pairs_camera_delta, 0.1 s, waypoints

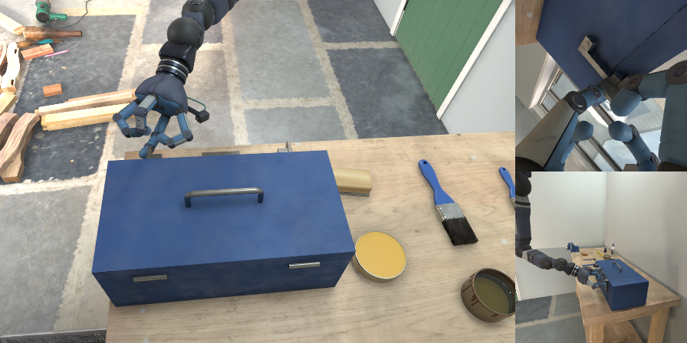R -210 -39 724, -26 94 -24, -4 -26 -97, 8, tips 0 -1 147, 23 0 108, 0 23 108, -23 0 108. Base. Camera 706, 6 -60 -79

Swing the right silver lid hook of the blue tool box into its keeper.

position x=+3 y=-2 z=+2 rotation rx=-0.1 ry=-0.1 rz=-0.3 grip=-2 thumb thumb_x=+0 thumb_y=+2 thumb_z=-1 index index_x=+0 index_y=+0 index_z=+0 middle middle_x=+0 middle_y=+0 middle_z=+1 ring ring_x=+0 ring_y=+0 ring_z=+0 | base forward=+0 left=+0 turn_left=+0.1
